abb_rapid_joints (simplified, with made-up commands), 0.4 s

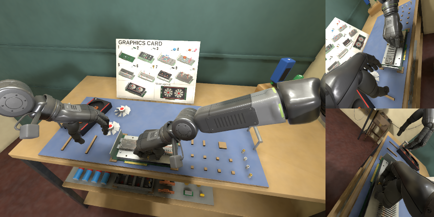R joints 112 10 -123 99 118 -17 -22, 407 115 26, 0 9 -100, 0 100 9, 0, tips 17 35 106, 19 56 108, 6 43 71, -10 41 63, -22 39 57. L joints 108 84 -97 121 101 -56 -15, 411 291 121, 0 0 -100, -65 76 -1, 58, tips 15 -10 124, 21 -83 126, 4 -83 125, -12 -84 122, -27 -85 109. Torso joints 204. Base. Camera 147 15 515, 73 12 -68, 14 -99 -2
T_ROB_R: MoveAbsJ [112.1,9.7,-123.2,99.5,117.9,-16.9,-21.9], v10, fine, tool0;
T_ROB_R: g_MoveTo 0.0;
T_ROB_R: Set_thumb [17.1,34.7,106.2];
T_ROB_R: Set_index [18.6,55.6,107.7];
T_ROB_R: Set_middle [6.1,43.1,71.2];
T_ROB_R: Set_ring [-9.5,41.1,63.2];
T_ROB_R: Set_little [-21.5,39.4,57.2];
T_ROB_L: MoveAbsJ [107.8,84.1,-97.0,121.5,101.5,-55.8,-15.1], v10, fine, tool0;
T_ROB_L: g_MoveTo 57.9;
T_ROB_L: Set_thumb [15.1,-10.2,124.3];
T_ROB_L: Set_index [21.0,-83.2,125.6];
T_ROB_L: Set_middle [4.4,-82.9,125.2];
T_ROB_L: Set_ring [-12.2,-83.9,121.7];
T_ROB_L: Set_little [-27.1,-85.5,109.0];
Set_torso [204.0];
Set_base [0.0,0.0,0.0];

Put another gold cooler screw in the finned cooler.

T_ROB_R: MoveAbsJ [111.9,9.7,-123.3,99.4,117.7,-16.7,-21.9], v10, fine, tool0;
T_ROB_R: Set_middle [6.0,43.2,71.4];
T_ROB_R: Set_little [-21.1,39.3,56.8];
T_ROB_L: g_MoveTo 58.0;
T_ROB_L: Set_thumb [15.0,-10.3,124.3];
T_ROB_L: Set_index [20.9,-84.0,125.6];
T_ROB_L: Set_middle [4.4,-83.0,125.1];
T_ROB_L: Set_ring [-12.2,-84.1,121.7];
T_ROB_L: Set_little [-27.0,-85.5,108.9];
